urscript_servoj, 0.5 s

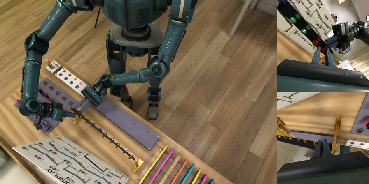R joints 50 39 -54 64 95 -90 -143, 486 -228 118, -26 54 -80, -43 -81 -40, 6. L joints 41 -9 -104 62 -58 -61 -27, 453 -209 114, 88 -48 0, -39 -71 59, 16. Torso joints 479. Base. Camera 808 174 1037, -47 -10 -88, -16 99 -3
servoj([0.8725, 0.6772, -0.9363, 1.1216, 1.6649, -1.5786, -2.4935]) # right
rq_move(241) # right
servoj([0.7073, -0.1601, -1.8228, 1.0794, -1.0118, -1.0663, -0.4695]) # left
rq_move(217) # left
set_torso([0.479])
set_base([0.000, 0.000, 0.0000])

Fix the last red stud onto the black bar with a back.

servoj([0.8609, 0.6859, -0.9345, 1.1462, 1.6656, -1.5714, -2.4809]) # right
rq_move(240) # right
servoj([0.7087, -0.1639, -1.8205, 1.0719, -1.0099, -1.0637, -0.4687]) # left
rq_move(255) # left
set_base([0.000, 0.000, -0.0001])
